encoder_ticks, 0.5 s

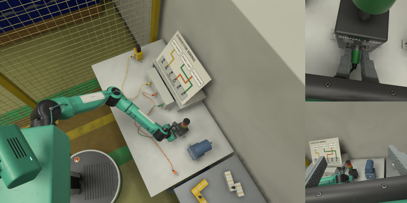R joints 47 46 8 142 -107 82 32, 466 -246 659, 81 57 -15, 56 -82 -11, 110. L joints 51 26 -75 73 17 -63 78, 750 195 54, 61 18 -77, 30 -96 1, 17. Torso joints 779. Base. Camera 468 -140 1460, 10 38 -92, 99 -16 5
2584,2573,2138,3662,826,2980,2411,110,2624,2339,1200,2879,2242,1333,2936,17,779,0,0,2048

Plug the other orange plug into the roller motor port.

2584,2573,2137,3661,825,2979,2410,110,2624,2339,1200,2881,2242,1332,2936,32,779,0,0,2048
